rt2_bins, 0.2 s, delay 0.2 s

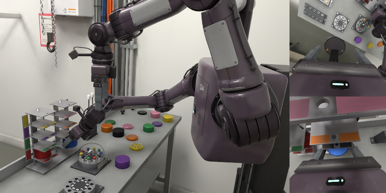R 633 -312 870, 60 -26 -76, -40 -92 0, 76. L 442 -30 1171, 0 0 -100, 0 -100 0, 110. Base. Camera 312 738 1424, -1 -96 -29, -100 -1 6

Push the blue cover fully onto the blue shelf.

0 120 132 131 127 128 128 116 128 128 128 128 128 128 0 128 128 128
